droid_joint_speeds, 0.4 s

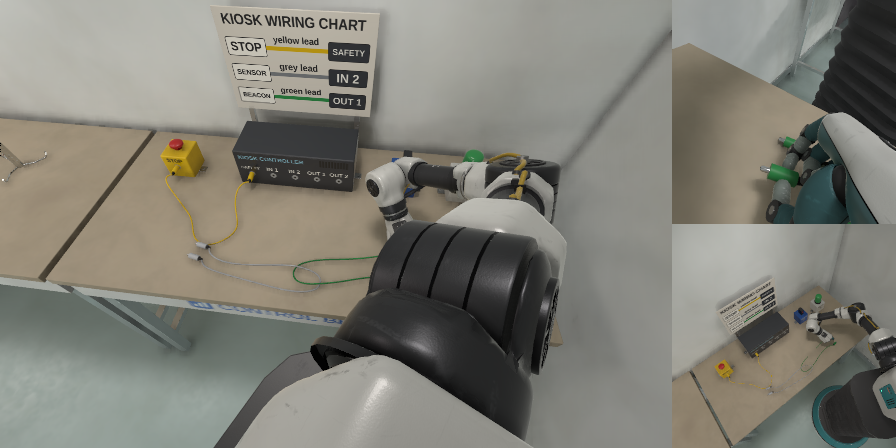R joints -25 64 68 -105 100 37, 79 -531 37, -33 -26 -91, -61 79 -1, 2, tips 18 35 105, 18 59 107, 7 44 64, -9 41 57, -21 40 52. Torso joints 433. Base. Head -57 53. Camera 30 -69 727, 33 -50 -80, -84 -55 0

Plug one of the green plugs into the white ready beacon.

[0.41, -0.02, 0.17, -0.79, 0.21, -0.63, 1.00, 0.001, 0.010, -0.004, 0.002, -0.008, -0.006, 0.000, 0.000, 0.000, -0.003, 0.005, -0.002, -0.001, 0.003, -0.003, 0.000, 0.000, 0.000, 0.000, 0.00, 0.00]
